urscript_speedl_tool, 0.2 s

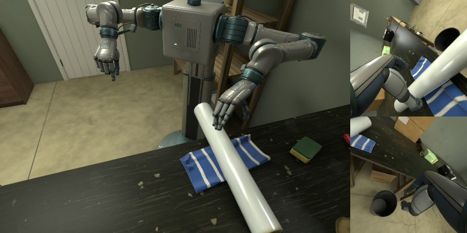R -238 393 667, 1 100 0, -12 0 -99, 11, tips 15 26 122, 15 68 123, 6 36 87, -8 31 78, -18 32 70. L 182 434 447, 11 93 -36, 95 0 30, 93, tips 15 8 122, 22 -101 119, 4 -103 123, -12 -103 120, -28 -100 99. Camera 1410, 0 68 73, 100 0 0

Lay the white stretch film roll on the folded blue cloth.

speedl(in_tool([0.000, 0.000, 0.000, 0.00, 0.00, 0.00]), a=5) # right
rq_move(226) # right
set_thumb([0.000, 0.000, 0.000]) # right
set_index([0.000, 0.000, 0.000]) # right
set_middle([0.000, 0.000, 0.000]) # right
set_ring([0.000, 0.000, 0.000]) # right
set_little([0.000, 0.000, 0.000]) # right
speedl(in_tool([0.008, 0.004, -0.012, -0.01, 0.02, 0.01]), a=5) # left
rq_move(0) # left
set_thumb([0.000, 0.000, 0.000]) # left
set_index([0.000, 0.000, 0.000]) # left
set_middle([0.000, 0.000, 0.000]) # left
set_ring([0.000, 0.000, 0.000]) # left
set_little([0.000, 0.000, 0.000]) # left
